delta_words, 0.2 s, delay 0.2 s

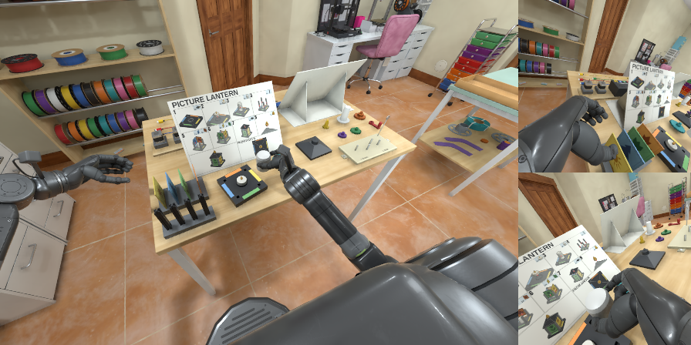R 23 473 485, -72 50 49, 56 0 83, 29, tips 15 15 124, 15 74 125, 6 45 63, -10 41 57, -22 41 51. L -406 436 391, 78 57 25, 30 0 -95, 50, tips 15 -14 124, 21 -79 126, 4 -79 125, -12 -80 122, -28 -82 109. Base. Head -23 48. Camera 1466, 0 75 67, 100 0 0

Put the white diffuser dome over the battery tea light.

R left 81 down 25 near 20 ccw 9 close 15t501518497i502482496m500500500r500502499l501499500 L left 1t500500500i500500500m500500500l500499500 B500500500
